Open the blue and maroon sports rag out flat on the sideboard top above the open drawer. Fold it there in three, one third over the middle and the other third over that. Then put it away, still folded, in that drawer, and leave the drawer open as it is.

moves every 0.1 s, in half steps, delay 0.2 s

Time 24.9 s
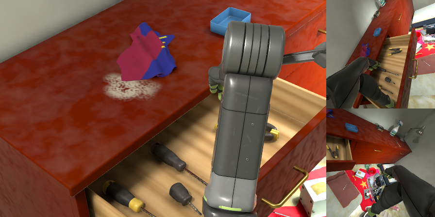C539 R635615448502600499494501600096t515488623i521606624m504606625r487607622l472604602e709596441 L525636422504600500506500400096t515512623i521394624m504394625r487393622l472396602e516654358

R501498498 L501498498
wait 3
L504496498
hold
R504498498
hold
hold
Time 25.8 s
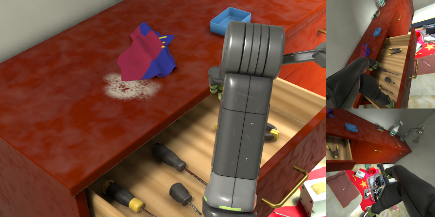C539 R635615448502600499494501600096t515488623i521606624m504606625r487607622l472604602e709596441 L525636422505600500506500400096t515512623i521394624m504394625r487393622l472396602e516654358

hold
hold
hold
hold
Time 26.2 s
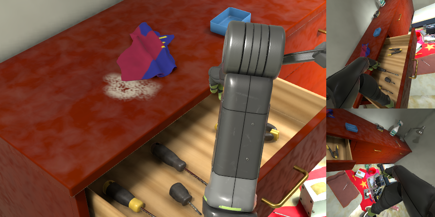C539 R635615448502600499494501600096t515488623i521606624m504606625r487607622l472604602e709596441 L525636422504600500506500400096t515512623i521394624m504394625r487393622l472396602e516654358

hold
hold
hold
hold
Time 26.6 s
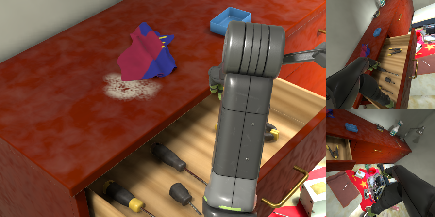C539 R635615448502600499494501600096t515488623i521606624m504606625r487607622l472604602e709596441 L525636422504600500506500400096t515512623i521394624m504394625r487393622l472396602e516654359

hold
hold
hold
hold
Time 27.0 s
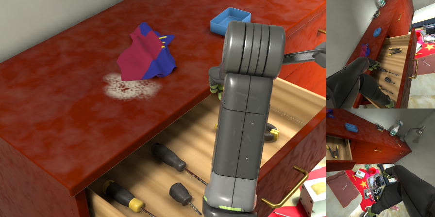C539 R635615448502600499494501600096t515488623i521606624m504606625r487607622l472604602e709596441 L525636422504600500506500400096t515512623i521394624m504394625r487393622l472396602e516654359

hold
hold
hold
hold
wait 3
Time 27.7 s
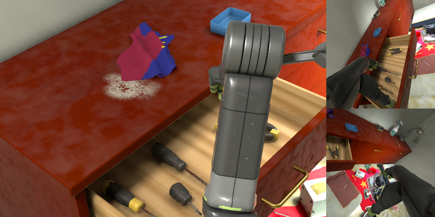C539 R635615448502600499494501600096t515488623i521606624m504606625r487607622l472604602e709596441 L525636422504600500506500400096t515512623i521394624m504394625r487393622l472396602e516654358

hold
hold
hold
hold
hold
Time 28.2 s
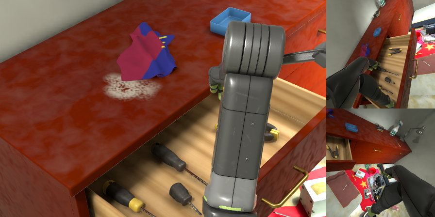C539 R635615448502600499494501600096t515488623i521606624m504606625r487607622l472604602e709596441 L525636422504600500506500400096t515512623i521394624m504394625r487393622l472396602e516654358

hold
hold
hold
hold
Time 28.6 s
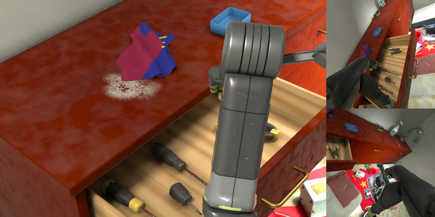C539 R635615448502600499494501600096t515488623i521606624m504606625r487607622l472604602e709596441 L525636422504600500506500400096t515512623i521394624m504394625r487393622l472396602e516654358

hold
hold
hold
hold
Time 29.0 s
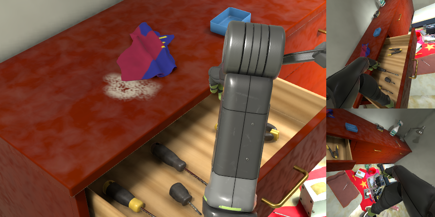C539 R635615448502600499494501600096t515488623i521606624m504606625r487607622l472604602e709596441 L525636422504600500506500400096t515512623i521394624m504394625r487393622l472396602e516654358

hold
hold
hold
hold
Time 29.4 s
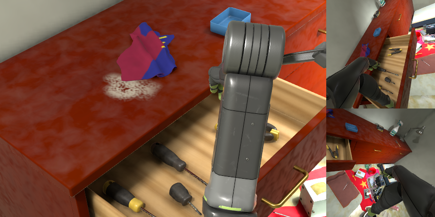C539 R635615448502600499494501600096t515488623i521606624m504606625r487607622l472604602e709596441 L525636422504600500506500400096t515512623i521394624m504394625r487393622l472396602e516654358

hold
hold
hold
hold
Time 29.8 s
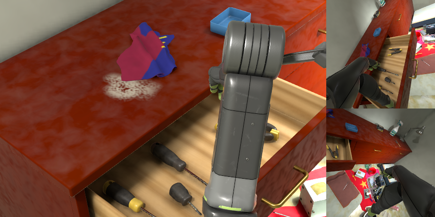C539 R635615448502600499494501600096t515488623i521606624m504606625r487607622l472604602e709596441 L525636422504600500506500400096t515512623i521394624m504394625r487393622l472396602e516654358

hold
hold
hold
hold
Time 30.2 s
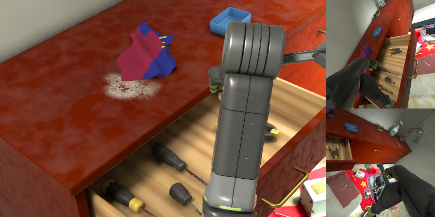C539 R635615448502600499494501600096t515488623i521606624m504606625r487607622l472604602e709596441 L525636422504600500506500400096t515512623i521394624m504394625r487393622l472396602e516654358

hold
hold
hold
hold
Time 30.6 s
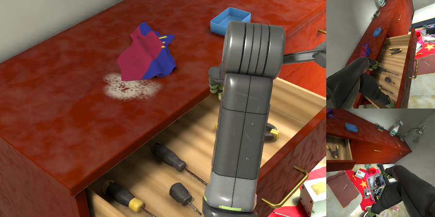C539 R635615448502600499494501600096t515488623i521606624m504606625r487607622l472604602e709596441 L525636422504600500506500400096t515512623i521394624m504394625r487393622l472396602e516654358

hold
hold
hold
hold
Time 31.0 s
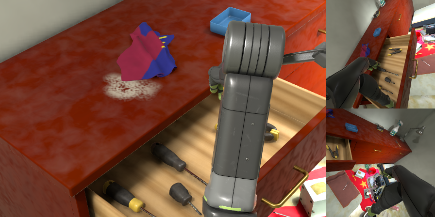C539 R635615448502600499494501600096t515488623i521606624m504606625r487607622l472604602e709596441 L525636422504600500506500400096t515512623i521394624m504394625r487393622l472396602e516654358

hold
hold
hold
hold
hold
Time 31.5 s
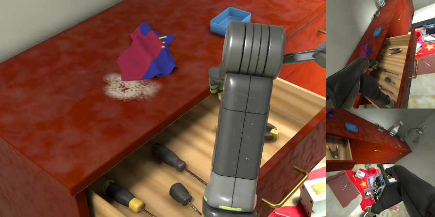C539 R635615448502600499494501600096t515488623i521606624m504606625r487607622l472604602e709596441 L525636422504600500506500400096t515512623i521394624m504394625r487393622l472396602e516654358

hold
hold
hold
hold
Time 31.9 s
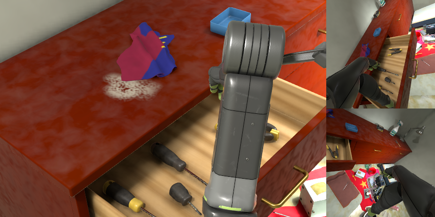C539 R635615448502600499494501600096t515488623i521606624m504606625r487607622l472604602e709596441 L525636422504600500506500400096t515512623i521394624m504394625r487393622l472396602e516654358

hold
hold
hold
hold
